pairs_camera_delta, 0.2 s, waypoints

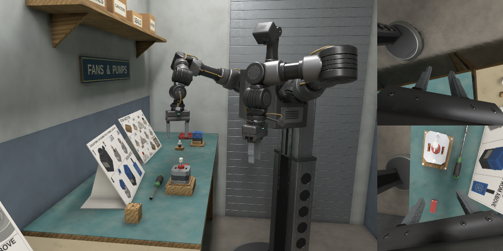R -54 46 1443, -1 98 18, -96 4 -28, 78. L 230 113 1030, 0 98 19, -58 16 -80, 42. Base. Camera 1344, 0 -98 -19

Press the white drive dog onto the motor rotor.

R: position x=-2 y=-4 z=+24 rotation rx=+0.2 ry=+0.4 rz=-0.4 | L: position x=-1 y=+1 z=+0 rotation rx=-0.2 ry=+0.2 rz=+0.1 | base forward=+0 left=+0 turn_left=+0.0
